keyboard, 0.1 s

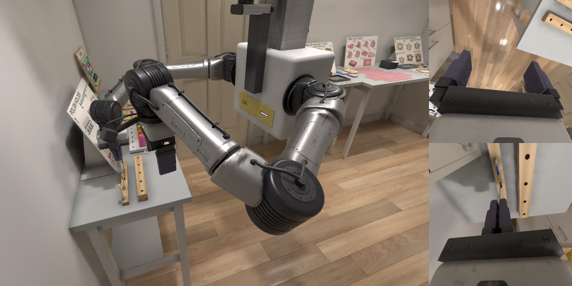R -349 477 670, 0 100 0, 94 0 34, 2. L -129 316 443, 0 100 0, -47 0 88, 94. Base. Camera 601, 0 53 85, 100 0 0

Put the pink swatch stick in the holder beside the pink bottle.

R> a3 r12 w17 x2
